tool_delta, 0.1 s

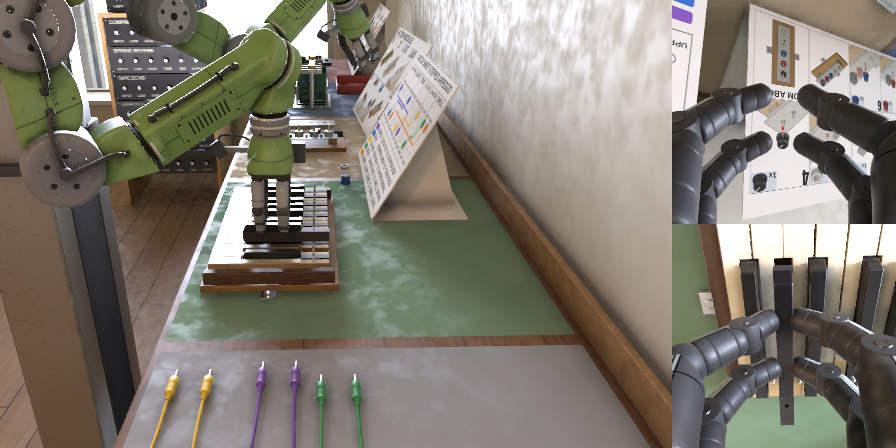R -102 395 864, -2 100 1, -3 -1 100, 4, tips 19 -9 146, 18 11 146, -18 11 146, -18 -9 145. L 66 247 1519, 28 85 44, -51 -26 82, 15, tips 19 16 146, 18 -16 146, -18 -16 146, -18 15 146. Base. Camera 486, 0 42 91, 100 0 0

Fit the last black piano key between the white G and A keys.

R502500507500501500496t500530482i500458469m500460472r500538473 L500500500500500500501t500499500i500501500m500501500r500500500 B500500500
